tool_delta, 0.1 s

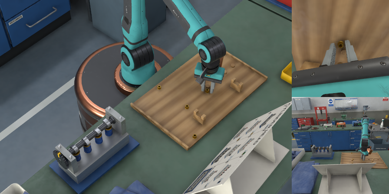R 217 1504 1302, 0 100 1, -94 0 33, 25. Camera 1533, -2 77 64, 100 2 0

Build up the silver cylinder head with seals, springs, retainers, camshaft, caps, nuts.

R500500503
